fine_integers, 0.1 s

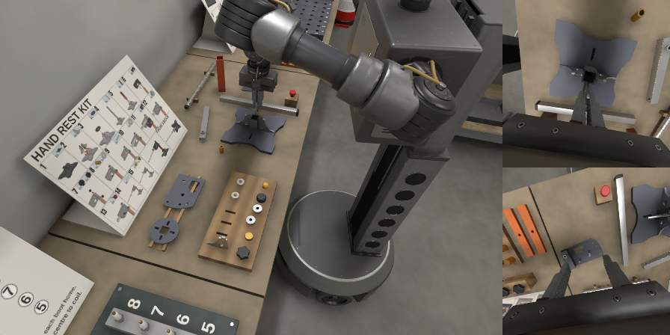R 389 -300 190, 0 0 -100, 19 98 0, 60. L 399 -69 96, 0 0 -100, 97 -24 0, 5. Base. Camera 351 769 771, 5 -64 -77, -100 -9 1
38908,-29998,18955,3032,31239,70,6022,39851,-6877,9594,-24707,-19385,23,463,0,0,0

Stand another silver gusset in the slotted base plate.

38885,-30024,18953,3032,31238,73,6022,39873,-6962,7870,-24716,-19390,12,0,0,0,-1
